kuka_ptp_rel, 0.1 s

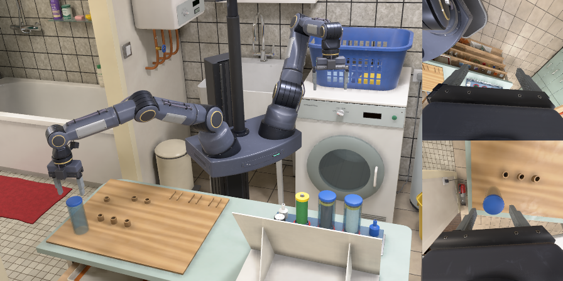R joints 67 43 -42 40 29 84 -55, 134 -794 184, 0 0 -100, 61 79 0, 74. L joints -32 -31 -16 116 -24 89 -19, 247 279 353, 17 -11 -98, 56 83 0, 110. Torso joints 588. Base. Camera 1699 -949 1125, -80 37 -47, 46 89 -8

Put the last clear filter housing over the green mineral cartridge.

R: PTP_REL {A1 -0.16, A2 0.11, A3 0.06, A4 0.57, A5 -0.03, A6 -0.62, A7 -0.08}
